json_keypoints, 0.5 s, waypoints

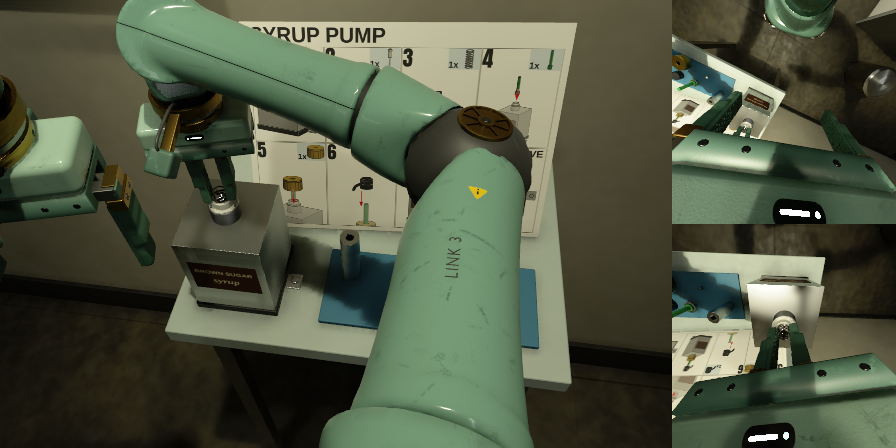R 526 -122 197, 0 0 -100, 0 100 0, 17. L 347 -39 337, 0 0 -100, 0 100 0, 110. Camera 74 -244 696, 61 -2 -79, -10 -99 -6
{"right": {"points": [525.9, -122.3, 317.2, 525.9, -140.6, 197.2, 525.9, -103.9, 197.2]}, "left": {"points": [346.7, -38.6, 457.0, 346.6, 26.4, 337.0, 346.6, -103.6, 337.0]}}

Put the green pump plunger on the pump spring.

{"right": {"points": [526.4, -123.1, 319.2, 526.0, -148.1, 199.0, 525.8, -96.4, 199.4]}, "left": {"points": [346.4, -39.1, 457.0, 346.3, 25.9, 337.0, 346.3, -104.1, 337.0]}}
